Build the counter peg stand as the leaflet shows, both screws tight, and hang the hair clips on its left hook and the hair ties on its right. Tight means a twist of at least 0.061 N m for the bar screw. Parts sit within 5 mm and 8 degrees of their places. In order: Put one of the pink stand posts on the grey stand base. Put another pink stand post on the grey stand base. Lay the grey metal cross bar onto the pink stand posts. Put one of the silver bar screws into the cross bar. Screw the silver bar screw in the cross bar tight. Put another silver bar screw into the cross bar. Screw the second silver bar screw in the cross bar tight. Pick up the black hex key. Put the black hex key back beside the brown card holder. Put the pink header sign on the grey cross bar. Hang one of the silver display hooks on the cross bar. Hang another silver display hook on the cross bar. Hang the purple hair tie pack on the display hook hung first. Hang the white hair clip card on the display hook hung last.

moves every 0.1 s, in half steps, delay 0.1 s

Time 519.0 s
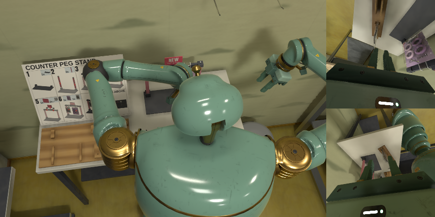C560 R598749420463593496512500401040e656699361 L536758411539591517461500592016e441708407

L561530500500492500500
L556536501503492499500
L550542501503494499500
L536544505
L523544507
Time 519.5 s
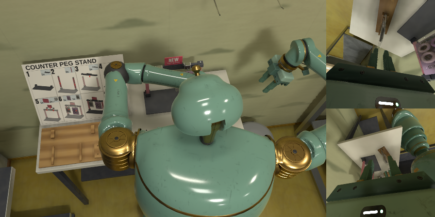C560 R599749419463593495512500401040e657699360 L552768411538591519456499590016e458714410

L510538507
L505526506
L502512501
L500504500
hold
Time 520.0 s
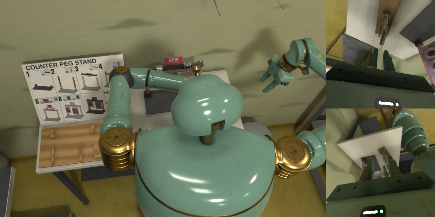C560 R599749419463593495512500401040e657699360 L554775412538591519456499590016e462720409

hold
L500500500500498500497
L502502501
L502504501
L502506501
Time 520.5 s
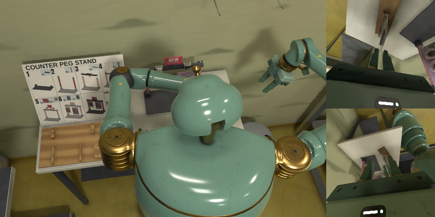C560 R599749419463593495512500401040e657699360 L554775412538590520455499589013e462720409

L502508501
L503510503
L503510503
L504510501
L504508501
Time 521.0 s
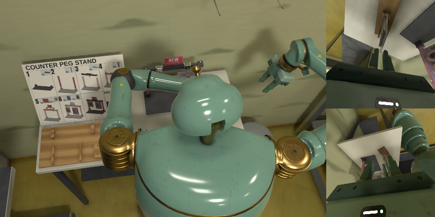C560 R599749419463593495512500401040e657699360 L555778413538591520455499589013e463722409

L503508503498500499500
L501508503
L502508501
L502506501
hold
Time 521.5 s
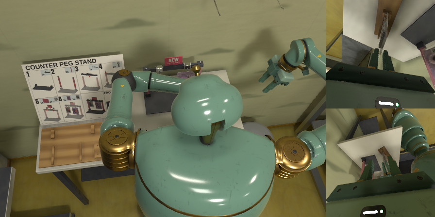C560 R599749419463593495512500401040e657699360 L556780414538591519455500589013e463724408

L501502498
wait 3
L500500500499500502487
hold
hold
L498502499
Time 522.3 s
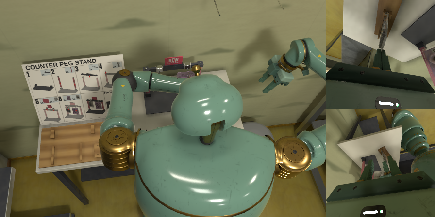C560 R599749419463593495512500401040e657699360 L556780414537591519455500589000e464724408

hold
hold
L501496498
L501492498
L501484498
L498478499
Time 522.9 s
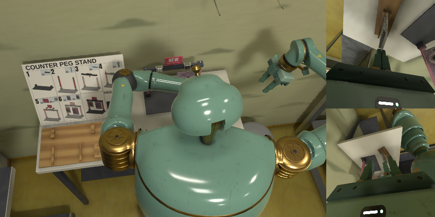C560 R599749419463593495512500401040e657699360 L556780414537591519455500589000e464723408

L500474500
L500472500
L498476499500502500500
L492478500
L485472500500502500500
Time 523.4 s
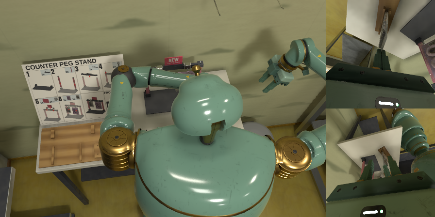C560 R599749419463593495512500401040e657699360 L556773414537591519456500590000e464719410

L477464499500504500500
L468462502500508500500
L456466505500512500500
L450472507500514500500
L445476508500512500500
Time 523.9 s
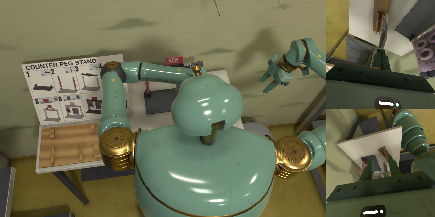C560 R599749419463593495512500401040e657699360 L547764415539591516462500593000e455714410

L443482509500510500500
L443486509500512500500
L443488509500512500500
L443490509499510502500
L443492509499510502500
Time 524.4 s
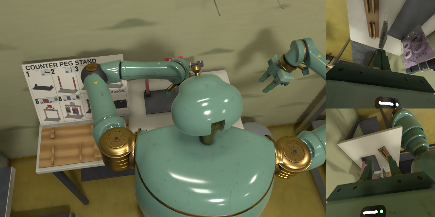C560 R599749419463593495512500401040e657699360 L532760418541591512472499596000e439711406

L442492511500512500500
L442492511500512500500
L442494511500510500500
L443496514500510500500
L445496516500510500500
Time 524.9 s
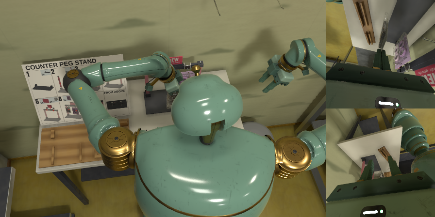C560 R599749419463593495512500401040e657699360 L516758421542591508482499598000e425711399

L447500523499508502500
L451502529499506502500
L464502535
L476504536
L488504532
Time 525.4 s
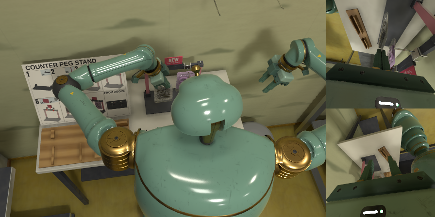C560 R599749419463593495512500401040e657699360 L504758429542591505488499599000e417711393

L495500522
L498498512
hold
L500500500
hold
hold
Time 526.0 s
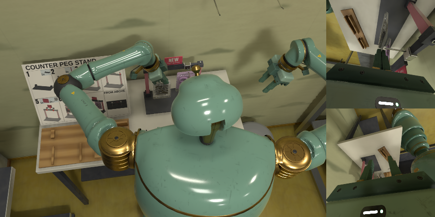C560 R599749419463593495512500401040e657699360 L502759433541591505488499599000e418711394

hold
L500498500
L499498502
L499498504
L498498506
L498498506
L499500504
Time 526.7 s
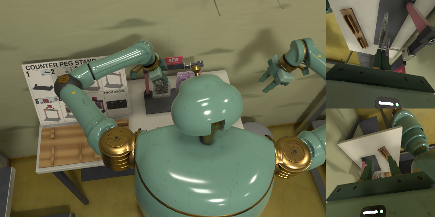C560 R599749419463593495512500401040e657699360 L502759434541591506488499599000e418711394

L499500504
L501500504
L501500504
L498500506
L498500508
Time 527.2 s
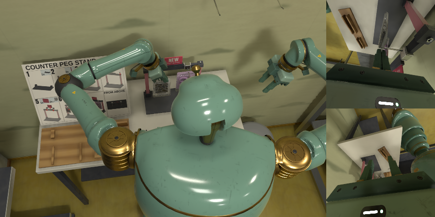C560 R599749419463593495512500401040e657699360 L502759435541591505488499599000e419711394

L498500508
L500498508
L499498510
L499500510
L497502510
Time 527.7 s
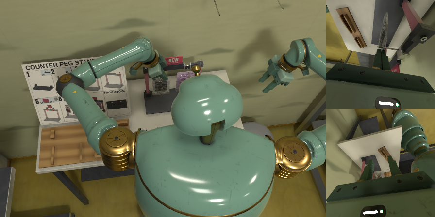C560 R599749419463593495512500401040e657699360 L502759438541591505488500599000e419711395

L497502510
L499500510
L500500508
L500500508
L500500508
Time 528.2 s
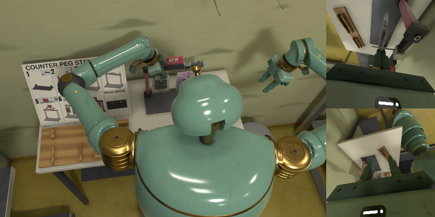C560 R599749419463593495512500401040e657699360 L501759441541591505488500599000e420712396

L498500508
L498500508
L498500508
hold
L499500502
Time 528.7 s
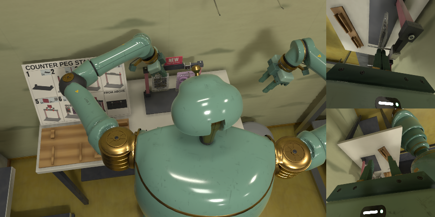C560 R599749419463593495512500401040e657699360 L501760443541591505488500599000e421712396

hold
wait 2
L501498496
hold
L499500497
L499500497
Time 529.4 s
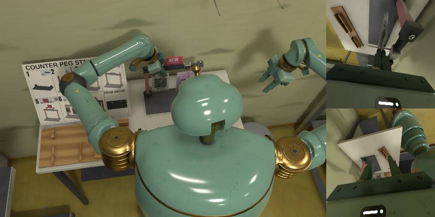C560 R599749419463593495512500401040e657699360 L501760443541591506488499599000e421712397

hold
hold
L500498500500500500514
L500498500500500500509
hold
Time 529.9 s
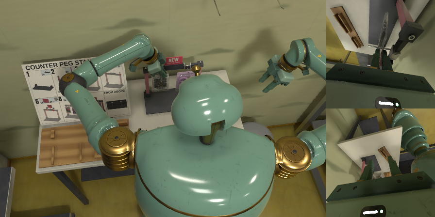C560 R599749419463593495512500401040e657699360 L501760443541591506488499599014e421712396

hold
hold
hold
hold
hold
